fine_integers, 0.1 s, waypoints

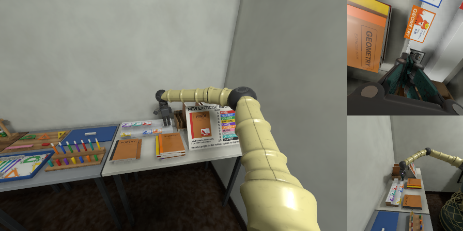R 866 -395 102, -2 -14 -99, 95 -32 3, 0. Base. Head -29 28. Camera 130 -45 607, 77 -43 -47, -48 -88 0
86558,-39508,10217,24658,17626,-1452,31,0,0,0,-5053,4899

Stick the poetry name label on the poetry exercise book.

86279,-38243,12204,24654,17621,-1462,0,0,0,-5,-4966,4946
